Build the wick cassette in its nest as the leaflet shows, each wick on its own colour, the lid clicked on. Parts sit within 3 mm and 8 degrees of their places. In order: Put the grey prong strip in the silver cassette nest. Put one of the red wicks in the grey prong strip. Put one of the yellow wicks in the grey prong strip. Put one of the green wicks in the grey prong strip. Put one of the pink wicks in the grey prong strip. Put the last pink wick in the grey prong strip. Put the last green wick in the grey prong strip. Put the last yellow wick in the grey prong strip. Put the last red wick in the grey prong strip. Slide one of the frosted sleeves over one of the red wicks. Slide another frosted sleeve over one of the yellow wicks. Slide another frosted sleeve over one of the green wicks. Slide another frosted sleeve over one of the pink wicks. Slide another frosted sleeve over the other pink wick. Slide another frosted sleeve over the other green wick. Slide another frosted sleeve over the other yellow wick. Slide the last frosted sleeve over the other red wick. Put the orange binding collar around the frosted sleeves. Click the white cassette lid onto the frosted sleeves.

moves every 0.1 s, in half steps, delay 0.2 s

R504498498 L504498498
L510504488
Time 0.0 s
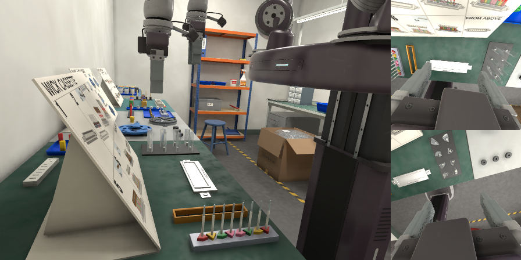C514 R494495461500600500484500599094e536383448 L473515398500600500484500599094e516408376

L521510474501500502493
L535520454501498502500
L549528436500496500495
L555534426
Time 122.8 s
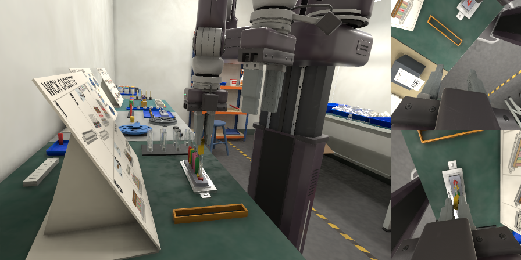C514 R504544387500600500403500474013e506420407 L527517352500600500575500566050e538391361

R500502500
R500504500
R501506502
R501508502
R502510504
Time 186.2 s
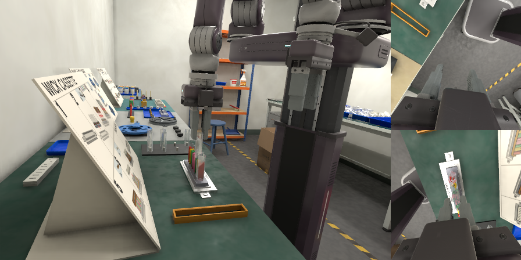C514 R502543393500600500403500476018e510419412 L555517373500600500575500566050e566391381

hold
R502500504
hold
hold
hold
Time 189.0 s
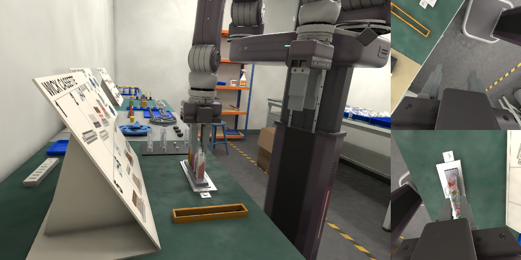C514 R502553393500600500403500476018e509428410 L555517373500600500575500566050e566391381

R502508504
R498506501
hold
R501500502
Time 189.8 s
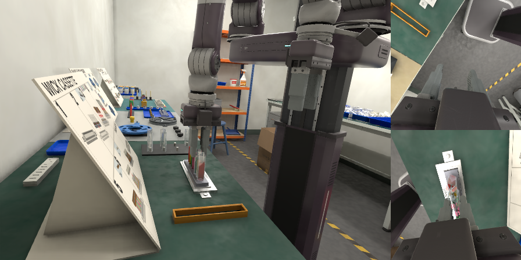C514 R502554393500600500403500476018e509430410 L555517373500600500575500566050e565391381

hold
R499500503
hold
hold
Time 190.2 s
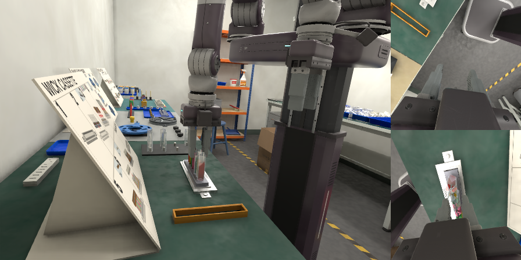C514 R501555393500600500403500476025e509430410 L555517373500600500575500566050e566391381

hold
R501490502
R501482502
R503474501
R501468506500500500503
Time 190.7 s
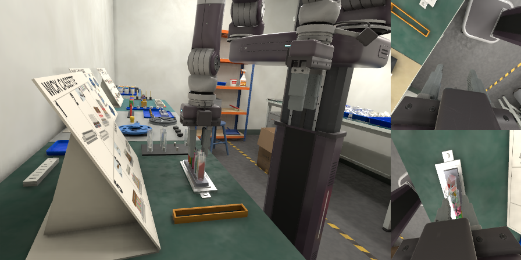C514 R501553393500600500403500476025e509428410 L555517373500600500575500566050e566391381

R491460531500494500500
R477460558500484500500
R462476576500476500500
R451494586500472500500
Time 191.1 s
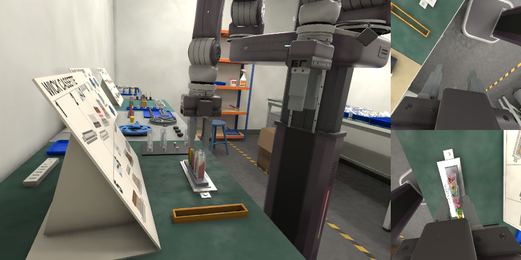C514 R500546397500600500404500473028e507420414 L555517373500600500575500566050e566391381

R448502590500470500500
R449502587500470500500
R448502585500468500500
R446502586502468499500
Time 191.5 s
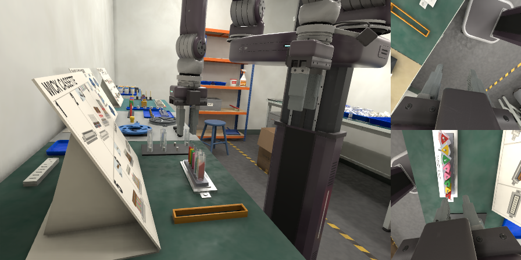C514 R490545414500600499411499453028e494418423 L555517373500600500575500566050e565391381

R445502584502470499500
R448502581501470502500
R453506572501472502500
R463512560501478502500
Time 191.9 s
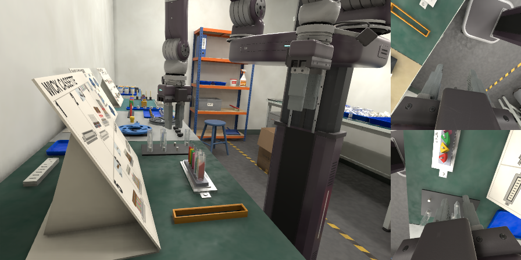C514 R480546430501600499422500437028e484419434 L555517373500600500575500566050e566391381

R477516540503486501500
R490518520
R495514509501498502500
R500510504
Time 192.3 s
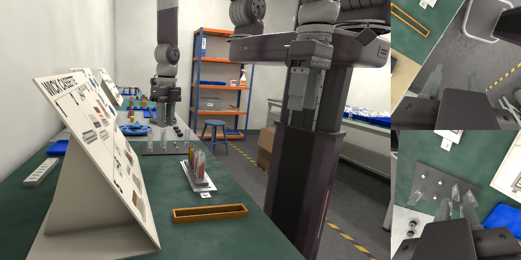C514 R473549443501600500434500425028e479423447 L555517373500600500575500566050e566391381

Re449502473
Re448498470
Re446496471
Re446496471
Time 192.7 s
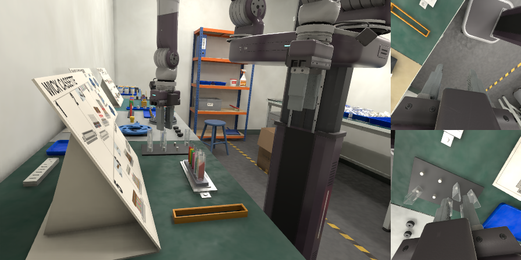C514 R472551444500600500434500425028e480424448 L555517373500600500575500566050e566391381

Re446496471
Re444496472
R502500499e445496469
Re448498470
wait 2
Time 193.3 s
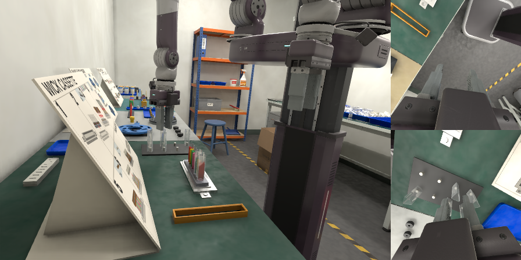C514 R472551443501600499434500425028e474424445 L555517373500600500575500566050e565391381

hold
hold
R504506500
R504514498
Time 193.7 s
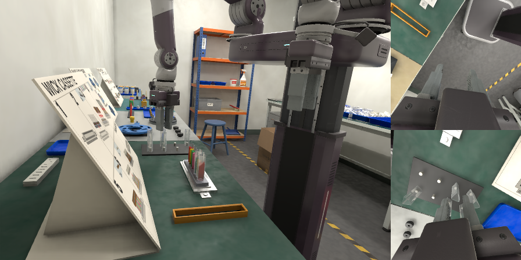C514 R472551444500600500434500425028e473424444 L554517373500600500575500566050e565391381

R502520499
R500520500
R503518501
R503512501
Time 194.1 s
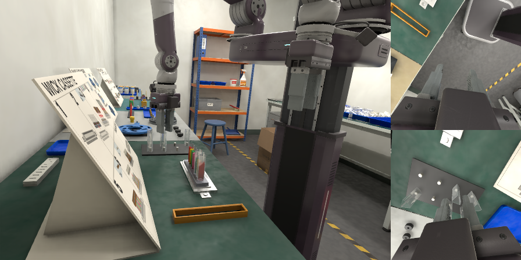C514 R472554443500600500434500425028e473427444 L555517373500600500575500566050e565391381

hold
R503500501
hold
hold
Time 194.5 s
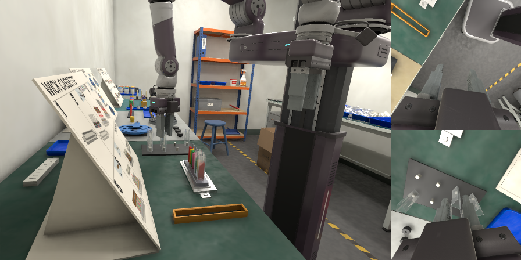C514 R473557443500600500434500425028e473430443 L555517373500600500575500566050e565391381

R503498501500500500497
hold
R501498502500500500497
R501498502500500500497
R503498501500500500497
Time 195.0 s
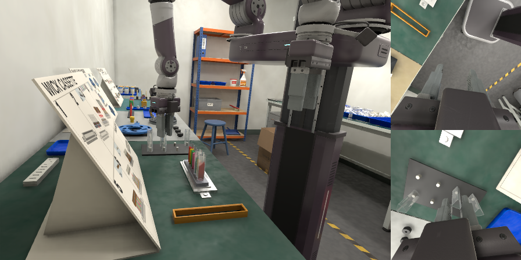C514 R473557443500600500434500425024e473430443 L555517373500600500575500566050e565391381

R503500501500500500497
R502500499500500500497
R500498500500500500497
hold
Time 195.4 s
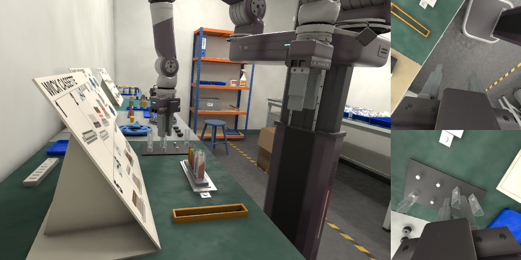C514 R473557443500600500434500425018e473430443 L555517373500600500575500566050e565391381

R501498502500500500497
hold
R503498501500500500497
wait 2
R501490502498500501497
R501478502
